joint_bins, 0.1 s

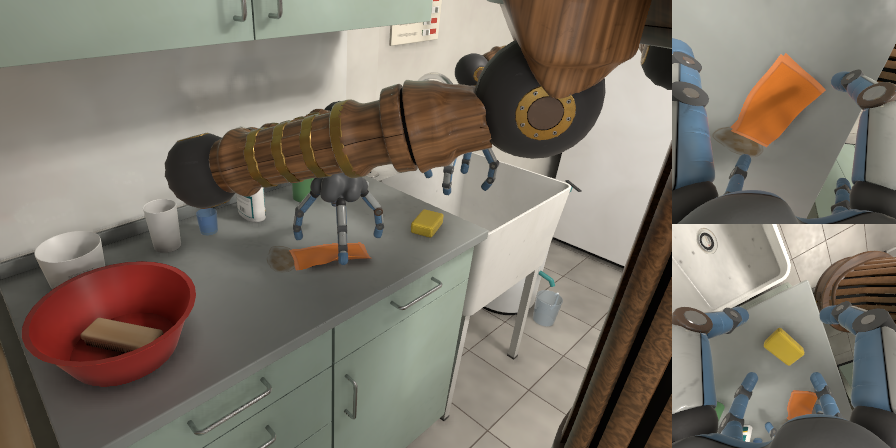R joints 64 93 -107 129 81 -75 -45, 520 -286 148, 0 0 -100, -34 94 0, 135, tips 0 -77 179, 78 0 179, 0 77 179, -77 0 179. L joints 37 72 -100 110 70 -87 128, 593 74 78, 0 0 -100, -60 -80 0, 173, tips 0 96 179, 141 0 162, 0 -97 179, -146 0 157. Torso joints 460. Camera -154 727 664, 66 -57 -49, -65 -76 1

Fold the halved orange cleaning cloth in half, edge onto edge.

128 128 128 128 128 128 128 176 128 128 128 128 128 128 128 128 128 128 128 128 129 127 127 128 127 128 130 209 128 127 128 128 128 128 128 131 128 128 128 128 128
